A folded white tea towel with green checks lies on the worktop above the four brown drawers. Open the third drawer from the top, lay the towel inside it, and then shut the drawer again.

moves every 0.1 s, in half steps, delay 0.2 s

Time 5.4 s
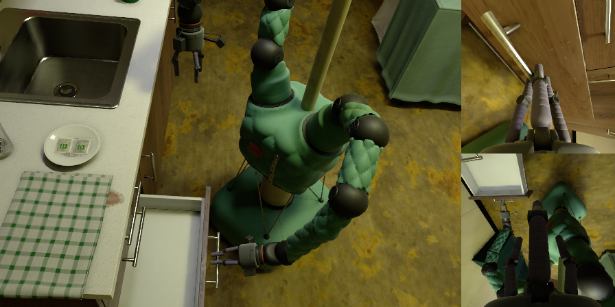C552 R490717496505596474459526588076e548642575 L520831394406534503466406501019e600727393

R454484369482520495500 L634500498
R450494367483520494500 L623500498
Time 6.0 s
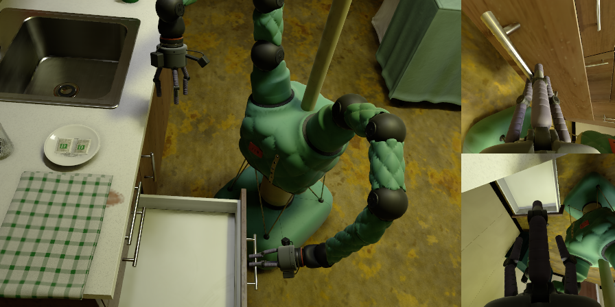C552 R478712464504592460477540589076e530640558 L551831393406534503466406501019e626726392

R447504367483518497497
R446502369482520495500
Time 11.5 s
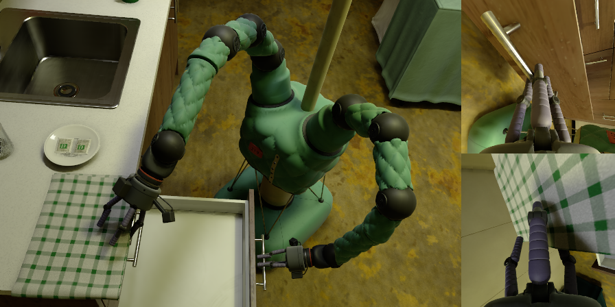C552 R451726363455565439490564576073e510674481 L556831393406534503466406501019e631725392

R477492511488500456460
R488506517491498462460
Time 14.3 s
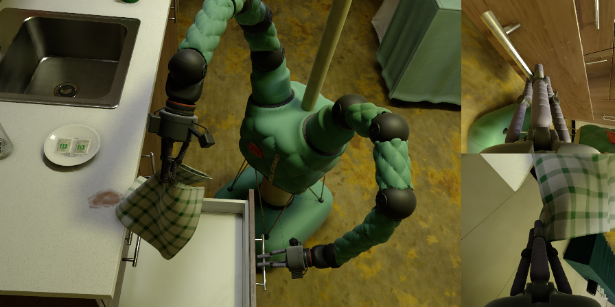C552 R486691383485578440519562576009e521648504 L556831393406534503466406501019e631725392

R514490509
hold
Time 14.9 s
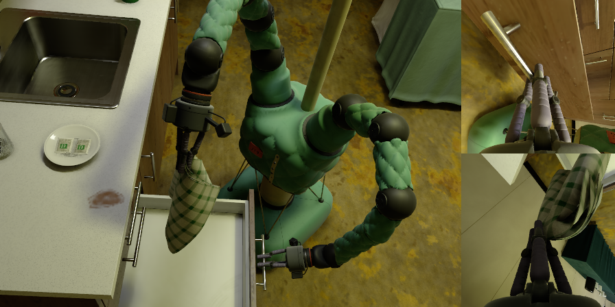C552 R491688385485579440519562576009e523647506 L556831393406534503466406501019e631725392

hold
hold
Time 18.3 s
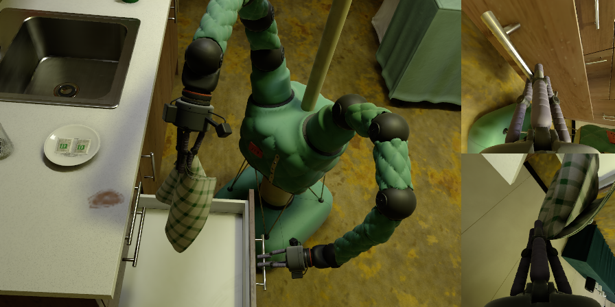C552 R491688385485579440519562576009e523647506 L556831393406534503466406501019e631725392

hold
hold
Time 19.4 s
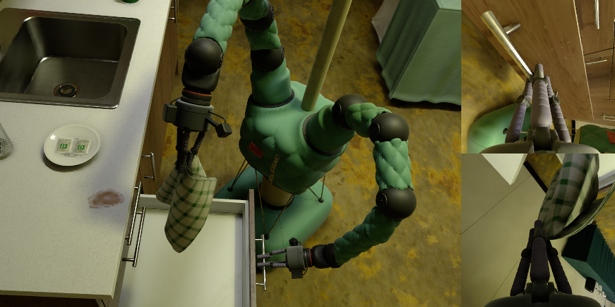C552 R491688385485579440519562576009e523647506 L556831393406534503466406501019e631725392

hold
hold
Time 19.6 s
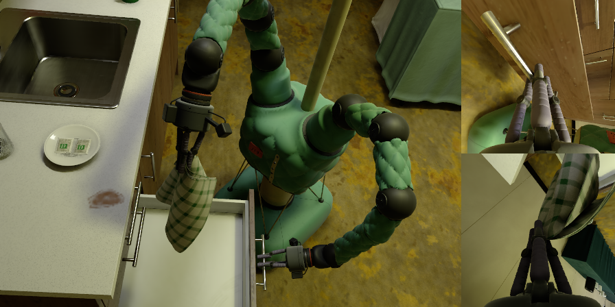C552 R491688385485579440519562576009e523647506 L556831393406534503466406501019e631725392

hold
R497516503501500499500
R496538501
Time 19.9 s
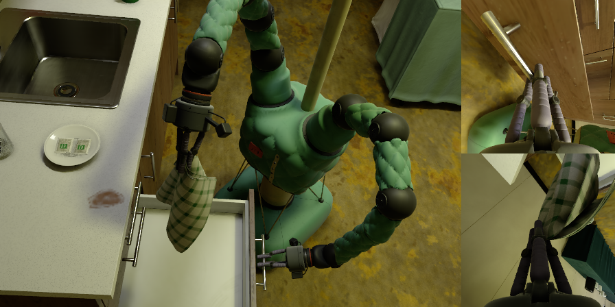C552 R491688385485579440519562576009e523647506 L556831393406534503466406501019e631725392

R493574501504502499500
R491600503504504499500
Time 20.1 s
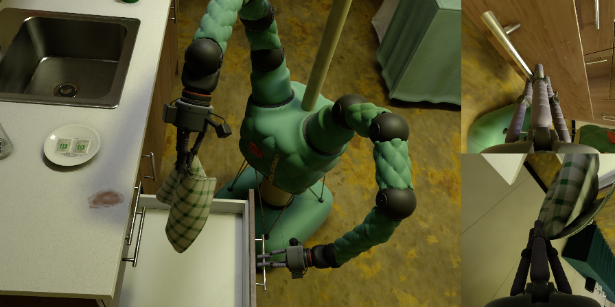C552 R491691385485579441519561577009e522647506 L556831393406534503466406501019e631725392

R489618503504504499500
R489628503504504499500
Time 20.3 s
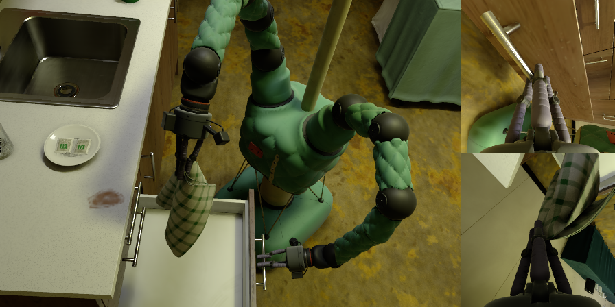C552 R490696385485580442520560577009e522648506 L556831393406534503466406501019e631725392

R486630503504504499500
R486632503504506499500
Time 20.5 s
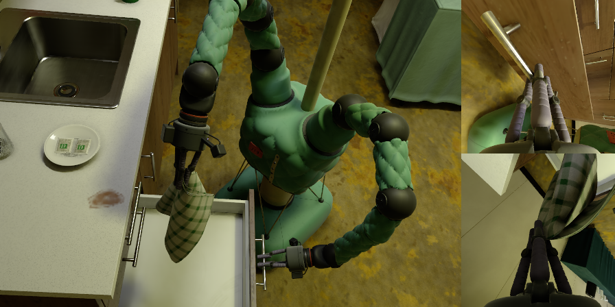C552 R489709385485581443521559578009e520650504 L556831393406534503466406501019e631725392

R489632503506506497500
R489632503506504497500
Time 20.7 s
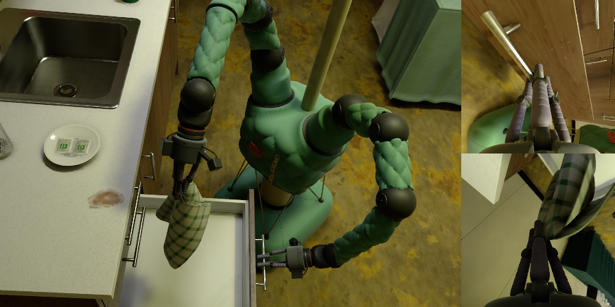C552 R488721385484582445523558579009e519653502 L556831393406534503466406501019e631725392

R489632503506504497500
R486632503504504499500
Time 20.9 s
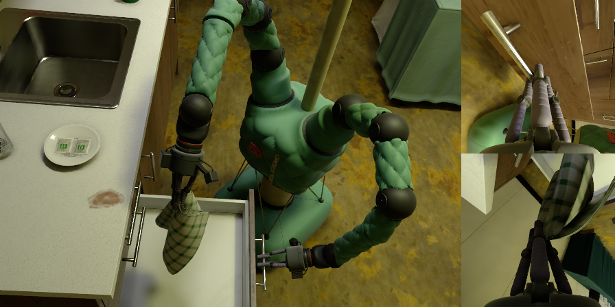C552 R487732385484583446524556579009e517656499 L556831393406534503466406501019e631725392

R489632503504504499500
R489632503506504500500
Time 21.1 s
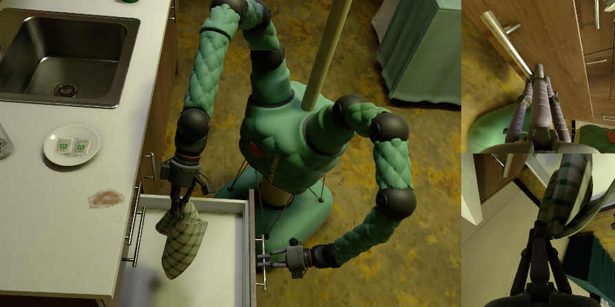C552 R486741385484584448525555580009e516658497 L556831393406534503466406501019e631725392

R490632504506504500500
R493632504506504497500
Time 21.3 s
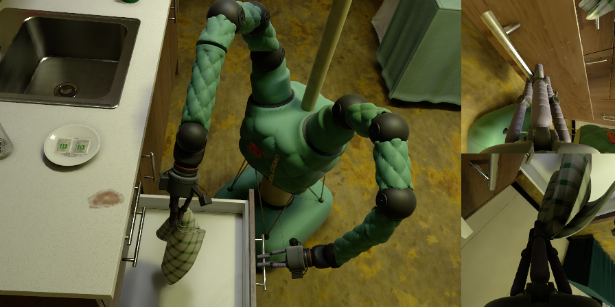C552 R485752385484585449526553580009e514662494 L556831393406534503466406501019e631725392

R504630507506502497500
R517626509507500496500
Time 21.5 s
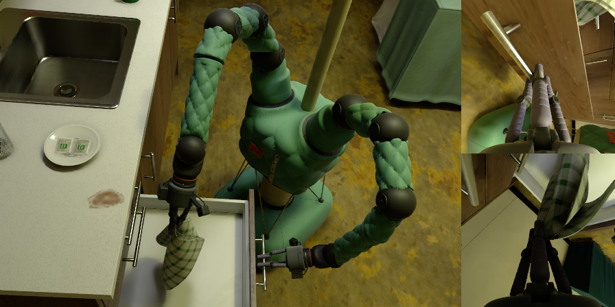C552 R484764385483586451527552581009e512668490 L556831393406534503466406501019e631725392

R534620515509498495500
R548612518510496493500
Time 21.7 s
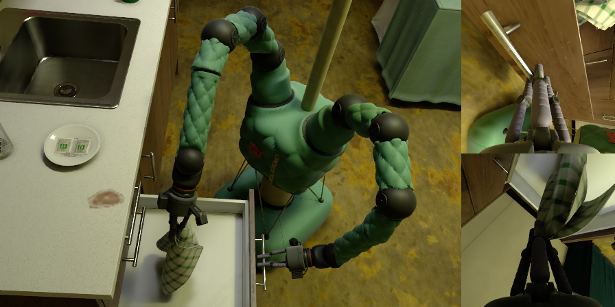C552 R484775385484587453528550582009e511673487 L556831393406534503466406501019e631725392

R559604521511494492500
R566600522511494492500
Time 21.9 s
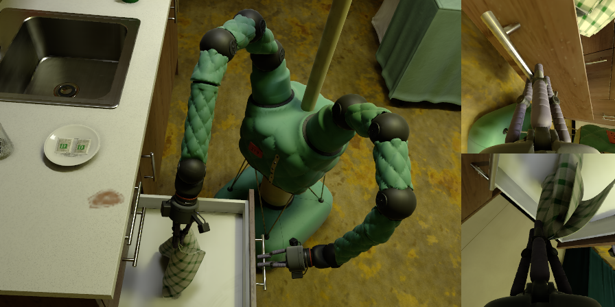C552 R488788387487589456529546584009e510681482 L556831393406534503466406501019e631725392

R569598525513492490500e504546460
R569598525512492489500
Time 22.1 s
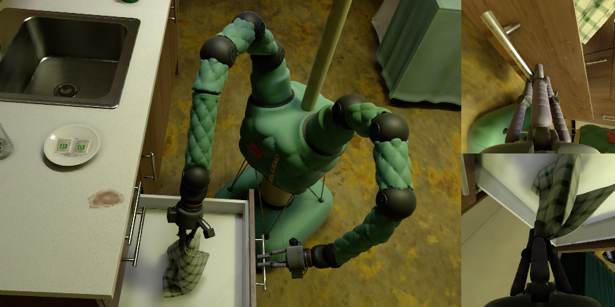C552 R492795388489590458528544585009e510683481 L556831393406534503466406501019e631725392

R569598525512492489500
R570596524510492490500
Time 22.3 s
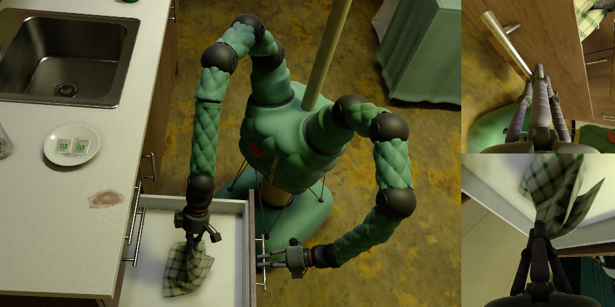C552 R499805390493592462527538588009e511689476 L556831393406534503466406501019e631725392

R569592525510492490500
R566588522509494492500
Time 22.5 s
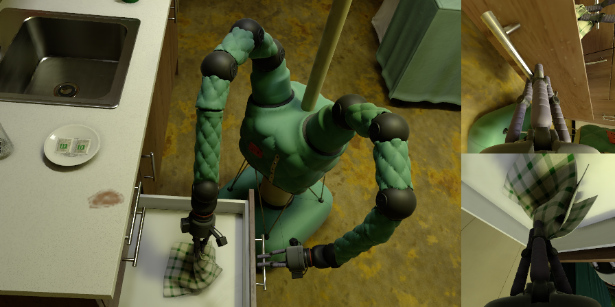C552 R504812391496593464527536590009e511691475 L556831393406534503466406501019e631725392

R562578521506496494500
R558570520
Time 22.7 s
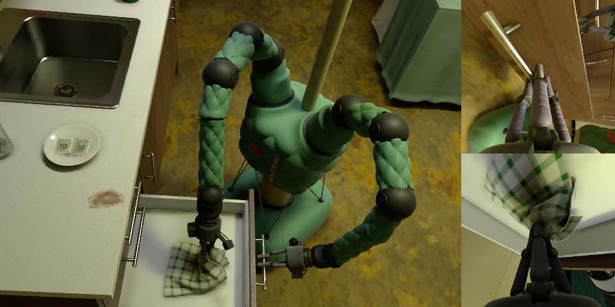C552 R509820393499594467525532591009e512696472 L556831393406534503466406501019e631725392

R548556518501498499500
R538542513
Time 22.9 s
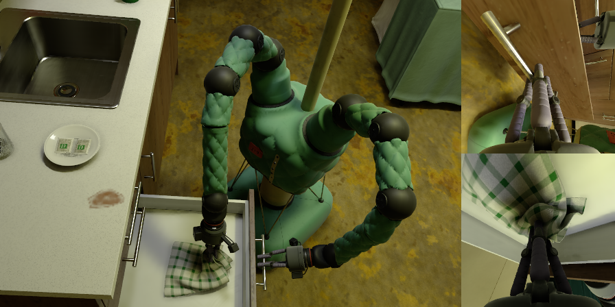C552 R515827395501595469525530592009e514700470 L556831393406534503466406501019e631725392

R522524509
hold
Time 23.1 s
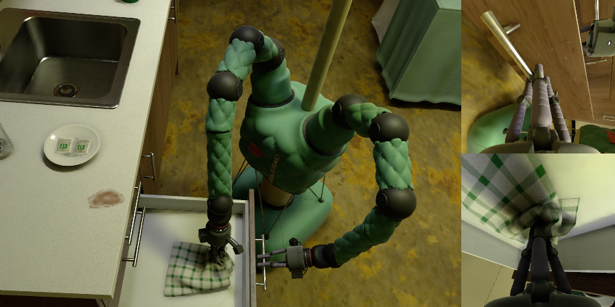C552 R519832396501595469525530592009e516704469 L556831393406534503466406501019e631725392

R506504506
hold
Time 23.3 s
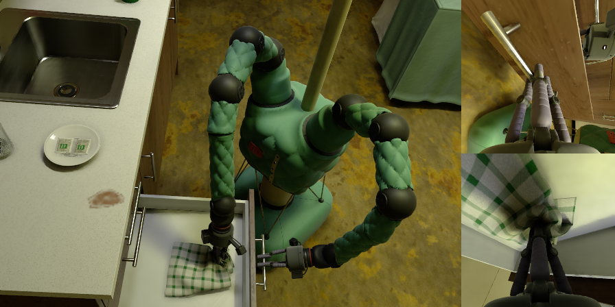C552 R520834396501595469524530592009e517706469 L556831393406534503466406501019e631725392

hold
hold
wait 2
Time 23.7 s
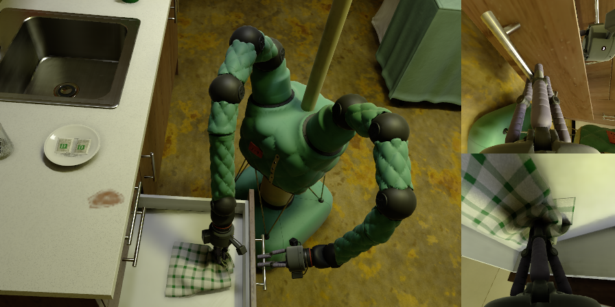C552 R521834396501595469524530592009e518706469 L556831393406534503466406501019e631725392

R501500504501500499532
hold
R501498504
hold
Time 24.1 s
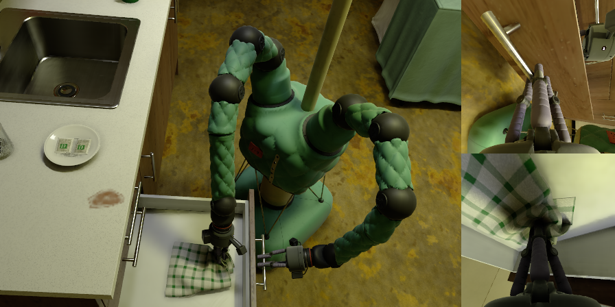C552 R521834396501595469524530592009e518706469 L556831393406534503466406501019e631725392

R501494504
R500488503
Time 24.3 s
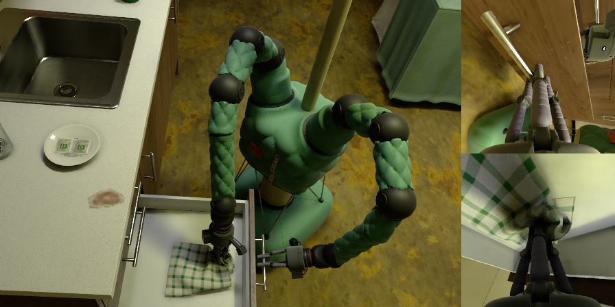C552 R521834397502595469525530592016e518706469 L556831393406534503466406501019e631725392

R499470504
R496448504
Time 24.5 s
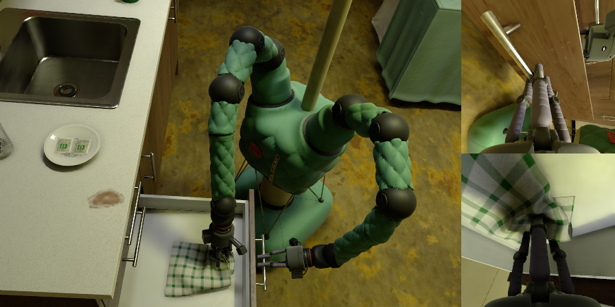C552 R521834397502595469525529592041e518706469 L556831393406534503466406501019e631725392

R493414507
R491388511
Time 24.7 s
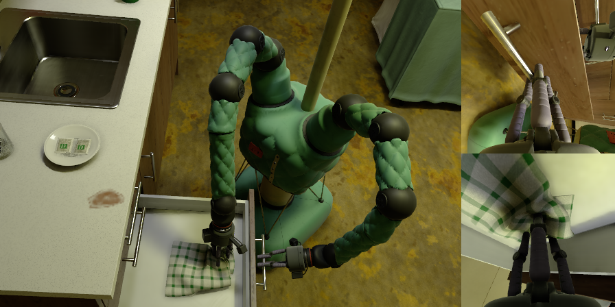C552 R521832397502595469525529592041e518705469 L556831393406534503466406501019e631725392

R490370518
R490364530503498500508
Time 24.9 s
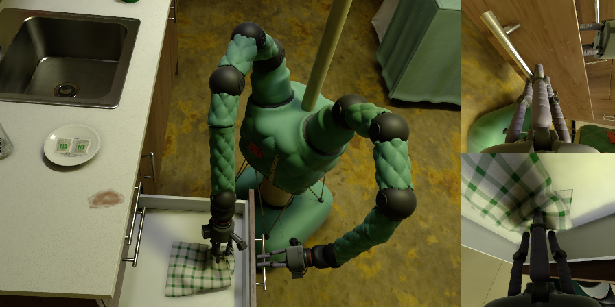C552 R520822398502595469525530592041e517696472 L556831393406534503466406501019e631725392

R486372552506498500500
R486384578511498500518
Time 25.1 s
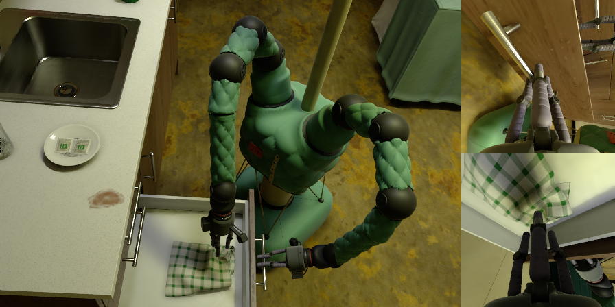C552 R519811399501595469524530592041e517687476 L556831393406534503466406501019e631725392

R485406603514498500500
R484424621517498500522e487418576
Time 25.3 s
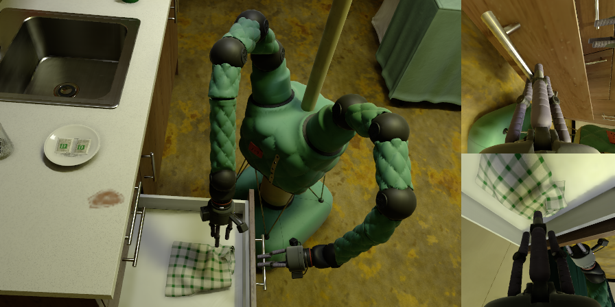C552 R518803403501595470524529593043e517682479 L556831393406534503466406501019e631725392

R482442634518498502500
R480450638518498502512
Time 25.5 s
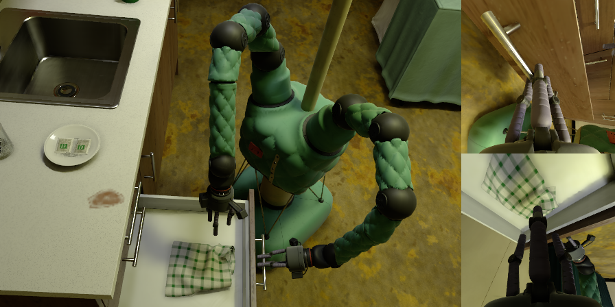C552 R517794414501597475523524594067e516670489 L556831393406534503466406501019e631725392

R480454641520498500500
R482454643520498500513
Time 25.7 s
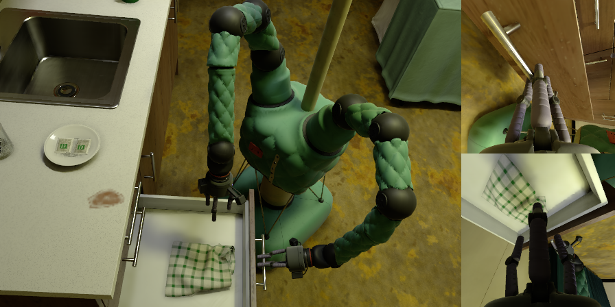C552 R515789425501598480523520595076e515664496 L556831393406534503466406501019e631725392

R482454643520498500500
R483454641521498502513
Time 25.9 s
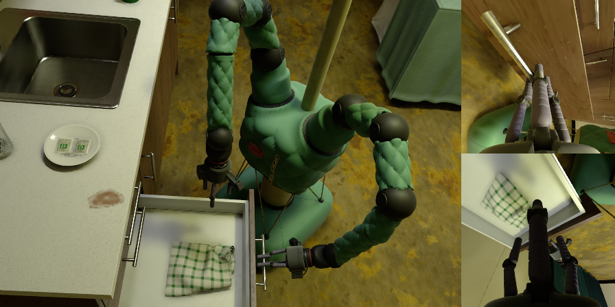C552 R513786437501599485522515596086e515660504 L556831393406534503466406501019e631725392

R482456637520498500500
R483460627518498502506
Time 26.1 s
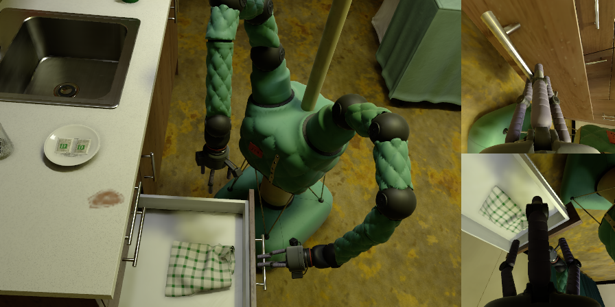C552 R512782449501599490522510597096e515655513 L556831393406534503466406501019e631725392

R485466606516500502500
R489476578513500502500
